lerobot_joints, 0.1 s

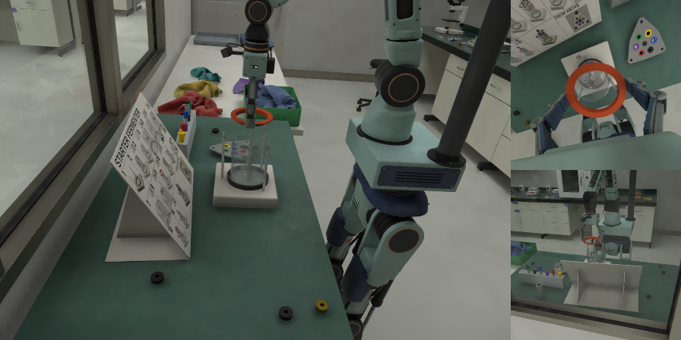R joints 7 9 -2 124 0 47 -5, 396 -64 241, 0 -1 -100, -8 -100 1, 118. Torso joints 458. Base. Camera 451 933 642, -7 -86 -50, -100 4 8
{"j1.pos": 7.3, "j2.pos": 9.1, "j3.pos": -2.5, "j4.pos": 123.6, "j5.pos": -0.2, "j6.pos": 47.2, "j7.pos": -5.2, "grip.pos": 86, "t1.pos": 458.3, "forward.pos": 0.0, "left.pos": 0.0, "turn_left.pos": 0.0}

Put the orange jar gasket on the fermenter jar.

{"j1.pos": 6.2, "j2.pos": 12.0, "j3.pos": -1.7, "j4.pos": 125.8, "j5.pos": 0.5, "j6.pos": 42.2, "j7.pos": -3.8, "grip.pos": 76, "t1.pos": 458.4, "forward.pos": 0.0, "left.pos": 0.0, "turn_left.pos": 0.0}
